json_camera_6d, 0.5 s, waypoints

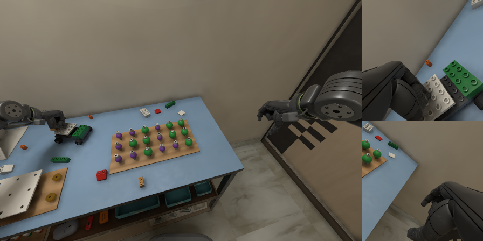R 271 13 445, 1 70 71, -17 -70 69, 30, tips 13 10 105, 12 69 105, 5 36 63, -8 34 55, -18 33 50. L -521 26 618, 1 69 73, -10 72 -68, 0, tips 18 -37 68, 15 -36 103, 5 -36 62, -9 -34 56, -19 -32 50. Base. Head 0 46. Camera 526, 0 -70 -72
{"right": {"position": [0.271, 0.013, 0.445], "rotation": [-0.985, 0.129, -0.117, -0.174, -0.702, 0.690], "gripper": 0.030, "thumb": [0.013, 0.010, 0.105], "index": [0.012, 0.069, 0.105], "middle": [0.005, 0.036, 0.063], "ring": [-0.008, 0.034, 0.055], "little": [-0.018, 0.033, 0.050]}, "left": {"position": [-0.521, 0.026, 0.618], "rotation": [0.995, 0.063, -0.073, -0.096, 0.724, -0.683], "gripper": 0.000, "thumb": [0.018, -0.037, 0.068], "index": [0.015, -0.036, 0.103], "middle": [0.005, -0.036, 0.062], "ring": [-0.009, -0.034, 0.056], "little": [-0.019, -0.032, 0.050]}, "base": [0.000, 0.000, 0.000], "head": [-0.001, 0.799]}

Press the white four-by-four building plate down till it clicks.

{"right": {"position": [0.268, 0.011, 0.446], "rotation": [-0.985, 0.131, -0.115, -0.174, -0.701, 0.692], "gripper": 0.030, "thumb": [0.012, 0.010, 0.104], "index": [0.012, 0.069, 0.105], "middle": [0.005, 0.036, 0.063], "ring": [-0.008, 0.034, 0.055], "little": [-0.018, 0.033, 0.050]}, "left": {"position": [-0.524, 0.029, 0.618], "rotation": [0.995, 0.068, -0.068, -0.096, 0.714, -0.693], "gripper": 0.000, "thumb": [0.018, -0.037, 0.068], "index": [0.014, -0.043, 0.105], "middle": [0.005, -0.036, 0.062], "ring": [-0.009, -0.034, 0.056], "little": [-0.019, -0.032, 0.050]}, "base": [0.000, 0.000, 0.000], "head": [-0.002, 0.799]}
